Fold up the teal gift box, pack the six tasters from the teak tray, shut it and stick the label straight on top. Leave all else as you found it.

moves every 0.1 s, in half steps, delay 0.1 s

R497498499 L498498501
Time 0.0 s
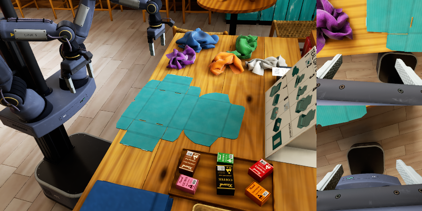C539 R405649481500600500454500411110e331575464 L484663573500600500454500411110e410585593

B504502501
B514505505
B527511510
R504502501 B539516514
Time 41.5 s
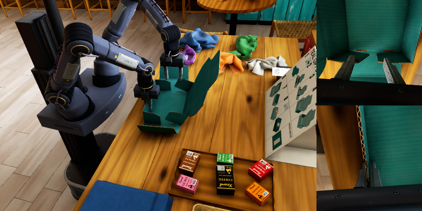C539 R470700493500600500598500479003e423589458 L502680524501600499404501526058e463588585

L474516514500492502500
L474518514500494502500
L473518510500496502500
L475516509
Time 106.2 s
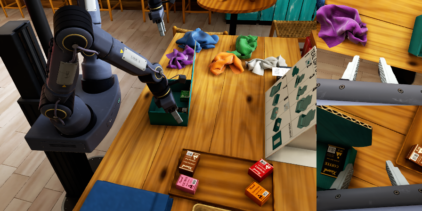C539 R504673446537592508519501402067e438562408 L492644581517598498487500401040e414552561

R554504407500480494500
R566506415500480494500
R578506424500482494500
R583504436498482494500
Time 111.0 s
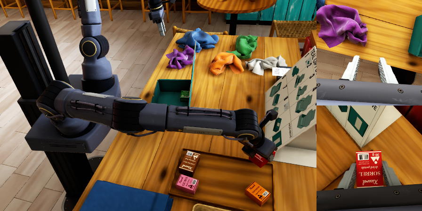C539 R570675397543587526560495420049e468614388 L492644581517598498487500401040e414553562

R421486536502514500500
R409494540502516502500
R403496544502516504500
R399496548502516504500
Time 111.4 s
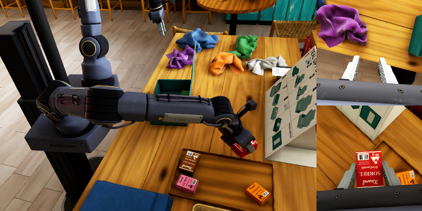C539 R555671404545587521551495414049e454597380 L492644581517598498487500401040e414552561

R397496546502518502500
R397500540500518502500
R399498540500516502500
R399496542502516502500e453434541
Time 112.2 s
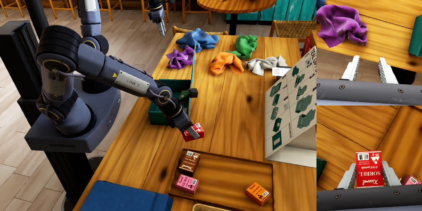C539 R514669423548587510527497404049e433565395 L492644581517598498487500401040e414552561

R428494582502522500500e484460582
R444492587502522500500e492474572
R464494595502522500500
R488502602502520500500
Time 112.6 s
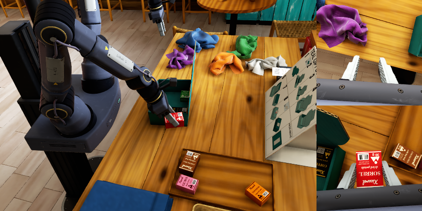C539 R499668440548588504512498401049e429556412 L492644581517598498487500401040e414552561

R506504606502518500500
R518504604502516498500
R524502601502514498500
R528502603502514498500
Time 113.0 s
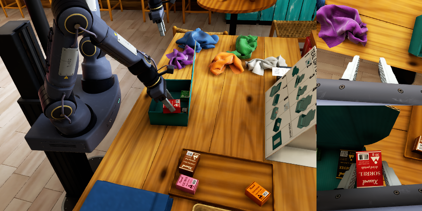C539 R500669461548587498498498400049e437557427 L492644581517598498487500401040e414552561

R532504601502514498500
R534504599502514498500
R530514587500512498500
R521534570500508498500
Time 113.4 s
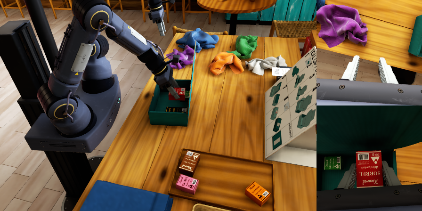C539 R506670483549587493487499401049e446563443 L492644581518598498487500401040e414552561

R511538546502504498500
R504520518502502498500
hold
hold
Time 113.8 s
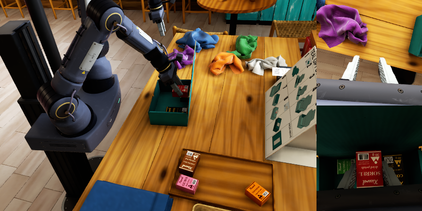C539 R510676494549587491483500401049e451569454 L492644581517598498487500401040e414552562

hold
R498528498
R496558500e521530528
R496572500
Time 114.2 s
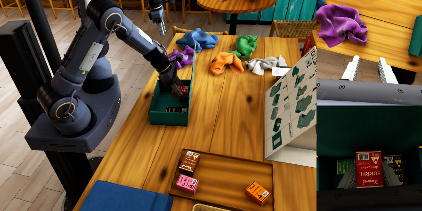C539 R510678494549587491483500401049e451570455 L492644581518598498487500401040e414552561

R496568500
R498556500
R498546502500500500514
R498524500500500500507
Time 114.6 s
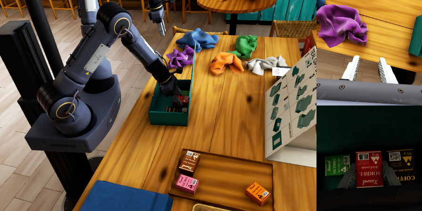C539 R510693494549587491483500401049e456577462 L492644581517598498487500401040e414553562

hold
R498498498
hold
hold
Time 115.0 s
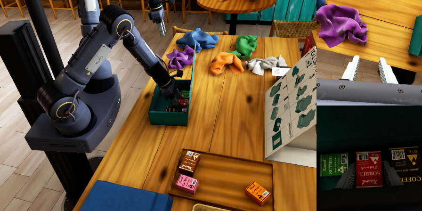C539 R509696494549587491483500401056e456579464 L492644581518598498487500401040e414553562

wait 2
R498468498
R496434498
R496408494
R494406484500496502503
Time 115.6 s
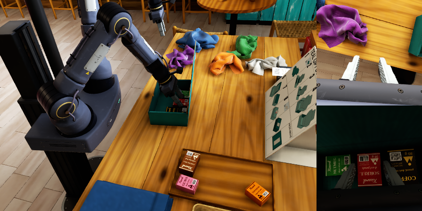C539 R509689494549587491483500401056e454575461 L492644581517598498487500401040e414553562

R487424454496486506500
R478454418494476510505
R472480397494470512500
R470492391494468512503
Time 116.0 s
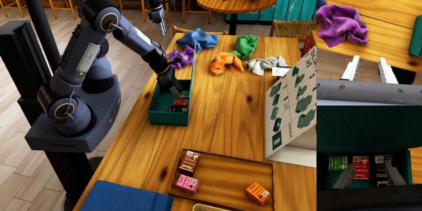C539 R507674485547588494492497400061e449565445 L492644581517598498487500401040e414553561

R474500391494468512500e480486396
R482502394494466510500e480494396
R484500396496464510500
R484498402496464510504
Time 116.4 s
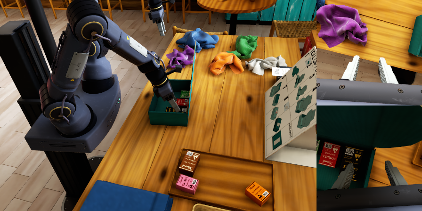C539 R502674462540592501517493402064e444561423 L492644581517598498487500401040e414553561

R490498406496462510500
R498500410496462508500
R502502416498462508500
R504504418498460508500
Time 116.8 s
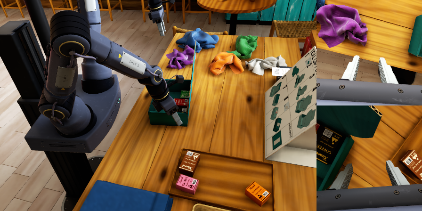C539 R501673442532594508543493410068e438563403 L492644581517598498487500401040e414553561

R510504422498460508500
R514506426498462508505
R519508430498462508500
R521510438500460506500
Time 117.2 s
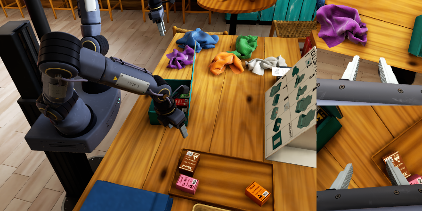C539 R503674426523596515567495426068e434570388 L492644581517598498487500401040e414553561

R525510441502460504500
R527512443502462504497
R523518452502470502500
R517522464502478502500
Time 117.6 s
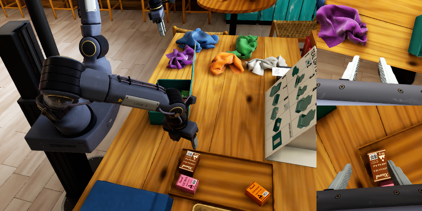C539 R508677413514597521585499447073e437579379 L492644581518598498487500401040e414553561

R508514482500488500500
hold
R498500500
hold
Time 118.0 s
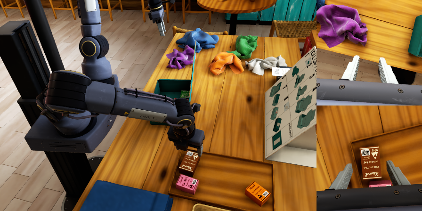C539 R511680408511597523590500457070e439585375 L492644581518598498487500401040e414553562

hold
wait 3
R500498502
hold
hold
